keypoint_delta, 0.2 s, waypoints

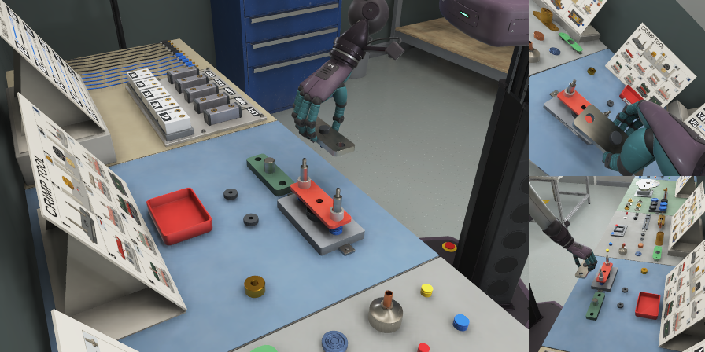R 103 468 845, 0 100 0, -83 0 -56, 44, tips 15 17 124, 21 77 125, 4 75 125, -12 73 122, -27 73 110. Camera 1401, -2 56 83, 100 4 0

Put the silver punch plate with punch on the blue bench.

R510580540488500491512500509t500529493i500484497m500491498r500496499l500500500
